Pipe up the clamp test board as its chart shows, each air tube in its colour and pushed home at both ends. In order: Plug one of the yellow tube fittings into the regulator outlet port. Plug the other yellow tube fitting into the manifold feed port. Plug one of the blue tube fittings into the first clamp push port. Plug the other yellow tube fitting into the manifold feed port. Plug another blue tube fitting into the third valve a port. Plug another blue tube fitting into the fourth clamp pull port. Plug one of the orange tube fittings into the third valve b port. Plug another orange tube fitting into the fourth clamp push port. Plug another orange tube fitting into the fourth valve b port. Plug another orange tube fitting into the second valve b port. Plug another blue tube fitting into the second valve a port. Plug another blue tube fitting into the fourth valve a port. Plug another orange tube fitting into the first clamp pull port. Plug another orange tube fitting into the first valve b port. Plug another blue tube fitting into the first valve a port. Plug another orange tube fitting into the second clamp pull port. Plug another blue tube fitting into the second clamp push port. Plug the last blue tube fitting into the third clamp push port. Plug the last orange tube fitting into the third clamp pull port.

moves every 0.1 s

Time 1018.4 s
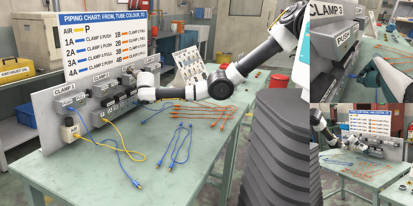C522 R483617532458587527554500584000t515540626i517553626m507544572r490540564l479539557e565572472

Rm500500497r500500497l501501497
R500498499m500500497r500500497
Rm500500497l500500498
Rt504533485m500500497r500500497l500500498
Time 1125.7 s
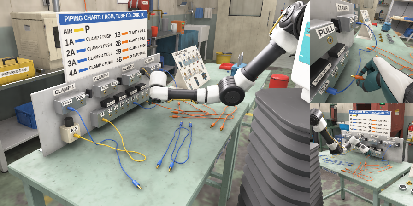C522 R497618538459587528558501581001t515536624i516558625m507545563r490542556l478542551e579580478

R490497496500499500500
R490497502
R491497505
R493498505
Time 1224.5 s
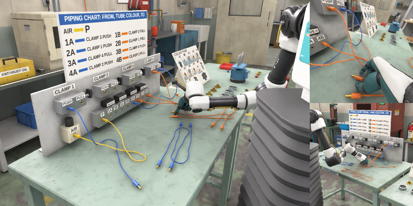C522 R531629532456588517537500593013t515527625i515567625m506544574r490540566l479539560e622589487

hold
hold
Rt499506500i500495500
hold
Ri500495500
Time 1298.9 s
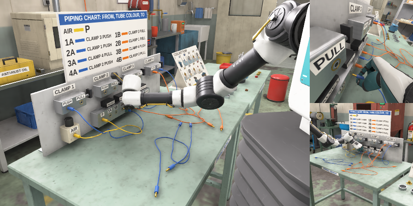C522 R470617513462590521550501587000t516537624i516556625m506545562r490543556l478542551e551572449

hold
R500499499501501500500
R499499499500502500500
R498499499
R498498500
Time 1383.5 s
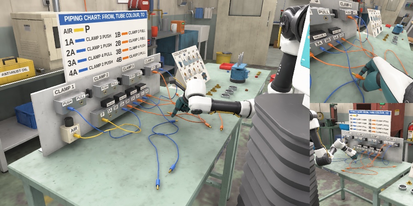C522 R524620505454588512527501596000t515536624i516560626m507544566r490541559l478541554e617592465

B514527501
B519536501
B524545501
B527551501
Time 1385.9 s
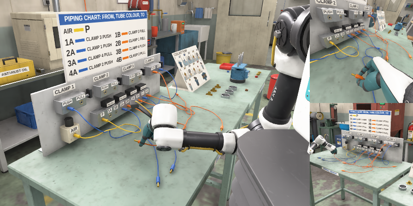C522 R490619443454588512526501597000t514537624i516560626m507544566r490541559l478541554e584592404

hold
hold
hold
hold
hold
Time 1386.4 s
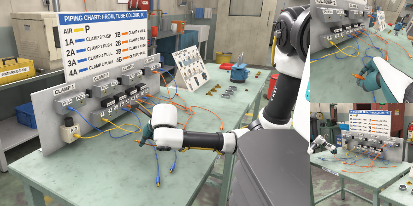C522 R490619443454588512526501597000t514537624i516560626m507544566r490541559l478541554e584592404

hold
hold
hold
hold
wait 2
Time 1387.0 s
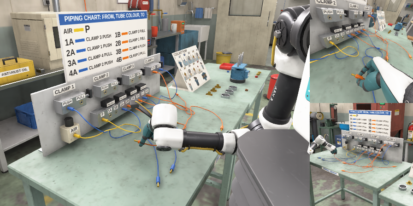C522 R490619443454588512526501597000t514537624i516560626m507544566r490541559l478541554e584592404

hold
hold
hold
hold
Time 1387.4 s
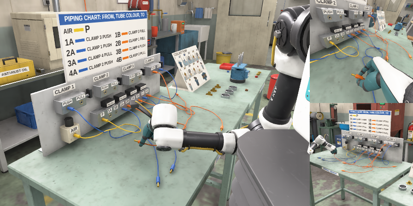C522 R490619443454588512526501597000t514537624i516560626m507544566r490541559l478541554e584592404

hold
hold
hold
hold
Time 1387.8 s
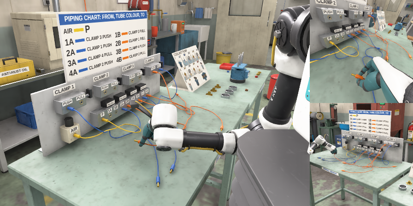C522 R490619443454588512526501597000t515537624i516560626m507544566r490541559l478541554e584592404

hold
hold
hold
Rt500504499i501494498m500500501
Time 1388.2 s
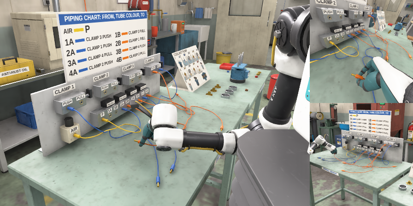C522 R490619443454588512526501597000t514537624i516560626m507544566r490541559l478541554e584592404

hold
hold
hold
hold
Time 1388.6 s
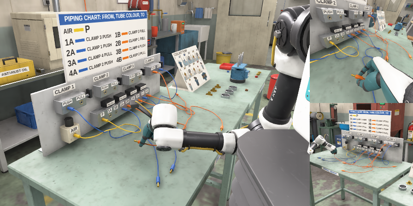C522 R490619443454588512526501597000t514536624i516559625m507544567r490541559l478541554e584592404

hold
hold
hold
R496494500
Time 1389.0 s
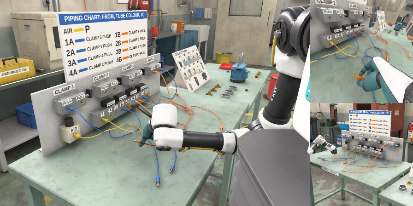C522 R490619443455588512526501597000t514536624i516559625m507544567r490541559l478541554e584592404

R493488501t502506499
R489483502
R487480503
R484479503
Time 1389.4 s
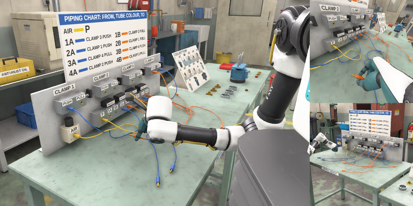C522 R486613445454588512526501597000t514536625i516559625m507544567r490541559l478541554e579591405

R483479503500501499500
R482480503500502499500
R482480503499503498500
R481480503499504497500
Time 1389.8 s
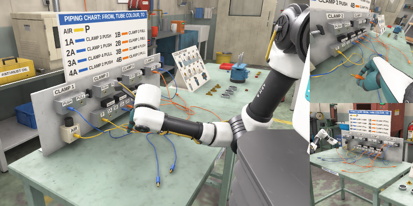C522 R479605446457589512529501596000t514536625i516559625m507544567r490541559l478541554e569590406

R481480504499505497500
R481482504499506497500
R481483504499507496500
R480484504499507496500
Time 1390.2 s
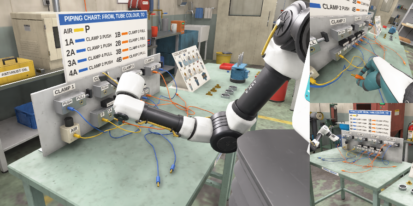C522 R471599449463592514537501593000t514536625i516559625m507544567r490541559l478541554e554587405

R480484505499507496500
R480483505498507496500
R480484505498506496500
R479485506499506497500
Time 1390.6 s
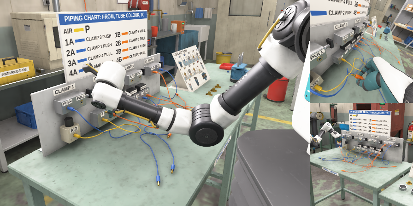C522 R462593451469594515546501589000t514536625i516559625m507544567r490541559l478541554e539580403

R478487506499506497500
R478488506499506497500
R478489506499506497500
R478490508499505497500
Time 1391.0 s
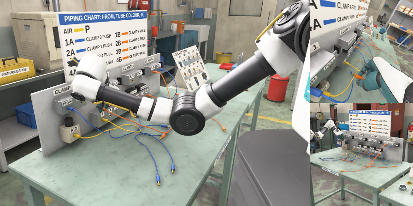C522 R453589454475596516554500584000t515536625i516559625m507544567r490541559l478541554e525570402

R478491508499504498500
R480493508
R483495506500501500500t502507497m500500499r500501500
R488496505t502508497i501493498r500501499l501500499
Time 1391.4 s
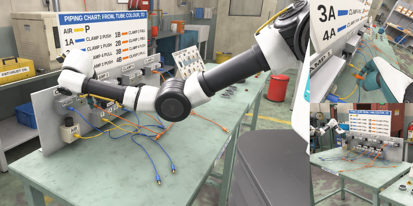C522 R444587458478596515556500583000t515537624i516560625m507544567r490541559l478541554e515560401

R491497503t502507498i501494498m500501498
R495498502t501505499i501495499
R497497501m499500500
Rl500500501
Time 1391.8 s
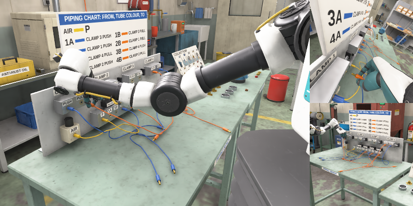C522 R442587459477596516556500583001t515536624i516560626m506544566r490542559l479541553e513556401

Rr499500501
hold
hold
hold
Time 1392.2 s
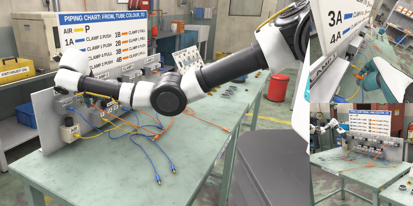C522 R442587459477596516556500583001t515536624i516560626m506544566r490542559l479541554e513555401

hold
R503498498
hold
hold
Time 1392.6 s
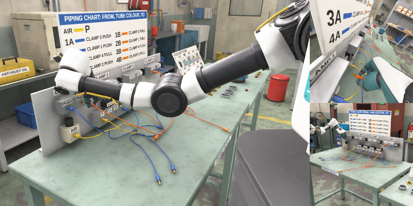C522 R442587459477596516556500583001t515536624i516560626m506544566r490542559l479541554e513556401

hold
hold
hold
hold
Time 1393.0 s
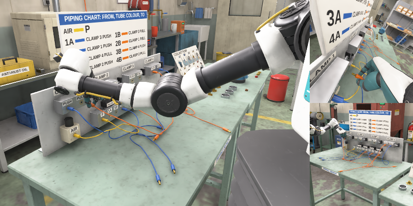C522 R442587459477596516556500583001t515536624i516560626m506544566r490542559l479541554e513556401

hold
hold
hold
hold
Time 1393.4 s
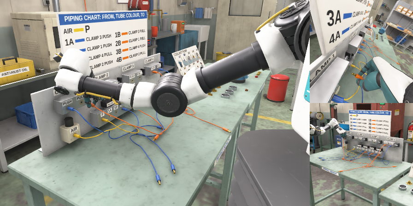C522 R442587459477596516556500583001t515536624i516560626m506544566r490542559l479541554e513556401

hold
hold
hold
hold
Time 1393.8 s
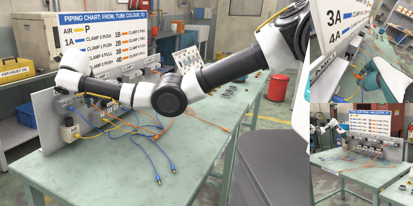C522 R442587459477596516556500583001t515536624i516560626m506544566r490542559l479541554e513556401

hold
hold
hold
hold
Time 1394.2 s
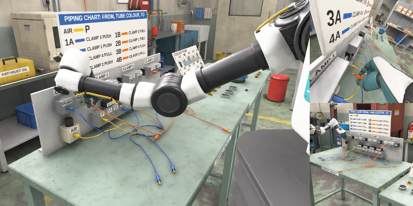C522 R442587459477596516556500583001t515536624i516560626m506544566r490542559l479541554e513556401

hold
hold
hold
hold
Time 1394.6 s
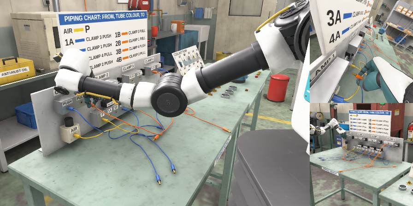C522 R442587459477596516556500583001t515536624i516560626m506544566r490542559l479541554e513556401

hold
hold
hold
hold
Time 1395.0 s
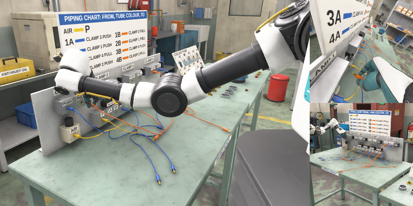C522 R442587459477596516556500583001t515536624i516560626m506544566r490542559l479541554e513556401

hold
hold
hold
hold
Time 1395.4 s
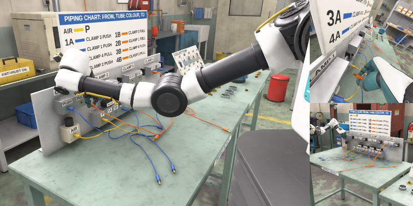C522 R442587459477596516556500583001t515536624i516560626m506544566r490542559l479541554e513556401

hold
hold
hold
hold
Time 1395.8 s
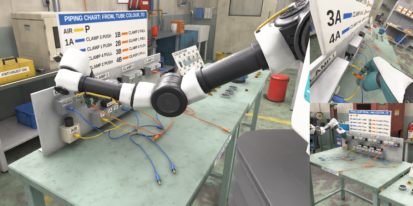C522 R442587459477596516556500583001t515536624i516560626m506544566r490542559l479541554e513556401

hold
hold
hold
hold
hold
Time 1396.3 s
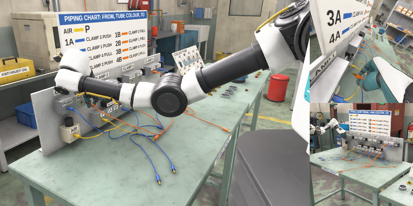C522 R442587459477596516556500583001t515536624i516560626m506544566r490542559l479541554e513556401

hold
hold
hold
hold
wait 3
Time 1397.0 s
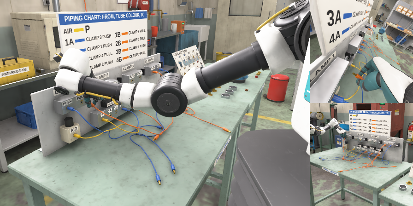C522 R442587459477596516556500583001t515536624i516560626m506544566r490542559l479541554e513556401

hold
hold
hold
hold
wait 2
